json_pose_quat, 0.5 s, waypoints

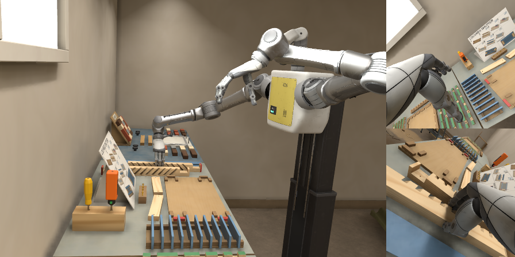R 588 -500 886, 0 1 -100, 12 99 1, 33, tips 15 26 134, 25 73 135, 6 76 135, -11 75 131. L 499 321 1366, 0 0 -100, -98 21 0, 104, tips 9 10 133, 25 -112 135, 6 -113 135, -11 -113 131. Base. Camera 977 1387 1475, -29 -94 -18, -96 28 6
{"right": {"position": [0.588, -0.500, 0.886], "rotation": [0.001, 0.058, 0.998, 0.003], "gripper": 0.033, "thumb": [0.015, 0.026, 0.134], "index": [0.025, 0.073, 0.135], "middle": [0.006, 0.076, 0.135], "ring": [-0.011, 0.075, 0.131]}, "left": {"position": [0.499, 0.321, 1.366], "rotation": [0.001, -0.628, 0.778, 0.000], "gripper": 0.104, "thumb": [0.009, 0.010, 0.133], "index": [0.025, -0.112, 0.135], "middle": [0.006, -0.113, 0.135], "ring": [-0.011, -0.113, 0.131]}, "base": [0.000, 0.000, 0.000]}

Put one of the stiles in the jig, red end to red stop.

{"right": {"position": [0.583, -0.469, 0.950], "rotation": [0.001, 0.109, 0.994, 0.000], "gripper": 0.018, "thumb": [0.019, 0.066, 0.118], "index": [0.023, 0.052, 0.129], "middle": [0.006, 0.063, 0.131], "ring": [-0.011, 0.070, 0.130]}, "left": {"position": [0.499, 0.322, 1.366]}, "base": [0.000, -0.001, 0.000]}
